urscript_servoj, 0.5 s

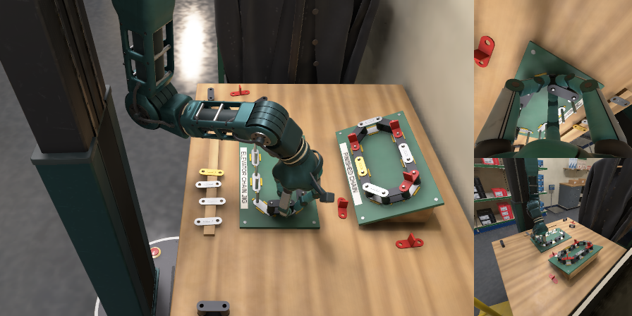R joints 31 -14 122 18 -75 151, 326 -112 36, -3 0 -100, -100 3 3, 13, tips 0 -15 152, 12 7 152, -13 8 152. Torso joints 776. Base. Camera 177 -681 752, 4 71 -70, 100 -5 1
servoj([0.5425, -0.2389, 2.1272, 0.3195, -1.3005, 2.6377])
rq_move(233)
set_thumb([0.000, -0.015, 0.152])
set_index([0.012, 0.007, 0.152])
set_middle([-0.013, 0.008, 0.152])
set_torso([0.776])
set_base([0.000, 0.000, 0.0000])

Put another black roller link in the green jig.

servoj([0.5434, -0.2429, 2.1097, 0.3218, -1.2805, 2.6298])
rq_move(255)
set_thumb([-0.001, -0.004, 0.146])
set_index([-0.004, 0.001, 0.144])
set_middle([-0.001, 0.000, 0.145])
set_base([0.000, 0.000, 0.0002])
